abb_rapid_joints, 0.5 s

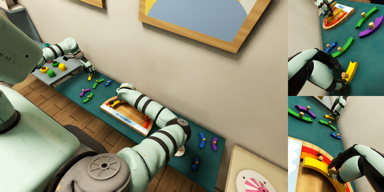R joints 69 33 -74 102 59 -60 56, 461 54 57, 2 5 -100, 62 78 5, 3, tips 13 31 104, 20 45 105, 5 48 105. L joints 46 56 -29 57 131 -97 -56, 533 391 44, 0 0 -100, -17 98 0, 26, tips 12 -20 104, 20 -58 105, 5 -59 105. Torso joints 236. Base. Camera 70 -300 707, 58 29 -76, 53 -85 8
T_ROB_R: MoveAbsJ [69.1,32.6,-74.1,101.6,59.1,-60.0,55.8], vmax, fine, tool0;
T_ROB_R: g_MoveTo 3.4;
T_ROB_R: Set_thumb [12.5,30.9,103.9];
T_ROB_R: Set_index [19.9,45.4,105.3];
T_ROB_R: Set_middle [4.7,48.4,105.3];
T_ROB_L: MoveAbsJ [45.7,56.5,-28.9,56.5,130.9,-97.1,-56.4], vmax, fine, tool0;
T_ROB_L: g_MoveTo 26.0;
T_ROB_L: Set_thumb [12.1,-19.9,104.2];
T_ROB_L: Set_index [20.1,-58.3,105.3];
T_ROB_L: Set_middle [4.9,-58.6,104.9];
Set_torso [235.9];
Set_base [0.0,0.0,0.0];

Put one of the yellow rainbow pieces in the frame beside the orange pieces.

T_ROB_R: MoveAbsJ [67.3,31.5,-75.0,99.5,56.9,-56.5,52.4], vmax, fine, tool0;
T_ROB_R: g_MoveTo 0.0;
T_ROB_R: Set_thumb [11.5,38.0,101.9];
T_ROB_R: Set_index [18.8,41.8,104.4];
T_ROB_R: Set_middle [4.7,43.4,102.3];
T_ROB_L: g_MoveTo 26.3;
T_ROB_L: Set_thumb [12.3,-19.6,104.3];
T_ROB_L: Set_index [20.1,-58.5,104.6];
T_ROB_L: Set_middle [4.8,-58.7,104.8];
Set_base [0.0,0.1,0.0];
